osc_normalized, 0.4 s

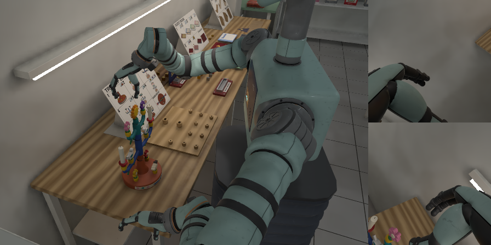R 454 -74 435, 1 11 -99, 99 10 2, 50, tips 12 8 104, 17 71 105, 3 70 105. L 349 263 205, 42 0 -91, -91 0 -42, 81, tips 13 10 103, 18 -89 104, 3 -90 105. Base. Camera 178 705 925, 9 -80 -60, -99 -11 0

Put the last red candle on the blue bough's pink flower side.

[-0.185, -0.481, 0.203, 0.104, 0.033, 0.087, -0.25, 0.000, 0.000, 0.000, 0.000, 0.000, 0.000, 0.000, 0.000, 0.000, -0.001, -0.002, 0.001, 0.000, 0.000, 0.000, -1.00, 0.000, 0.000, 0.000, 0.000, 0.000, 0.000, 0.000, 0.000, 0.000, 0.000, 0.000, 0.000]
